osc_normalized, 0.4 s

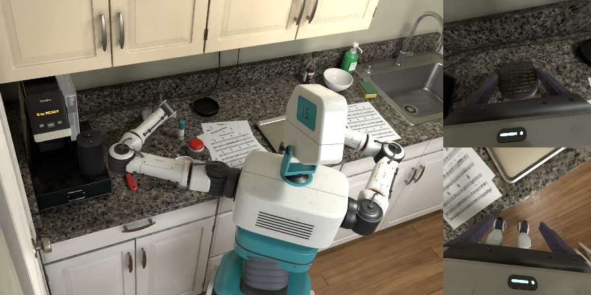R 372 -21 64, 0 0 -100, 0 -100 0, 128. L 458 605 72, 54 41 -74, 61 -79 0, 108. Base. Camera -989 112 1402, 72 9 -69, 23 -97 12

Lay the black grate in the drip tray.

[0.000, 0.000, 0.000, 0.000, 0.000, 0.000, -1.00, 0.472, -0.228, 0.200, 0.008, -0.004, 0.183, -0.41, 0.000, 0.000, 0.000]
